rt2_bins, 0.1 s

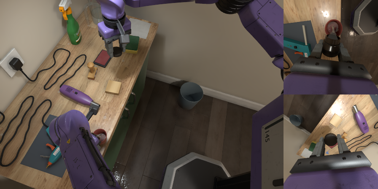R 633 -240 209, 0 0 -100, 60 80 0, 41. L 610 74 65, -2 -9 -100, -97 26 0, 49. Camera 426 203 730, 10 -50 -86, -95 -31 7

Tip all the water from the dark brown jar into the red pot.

0 128 128 128 128 128 128 171 128 126 130 146 123 128 149
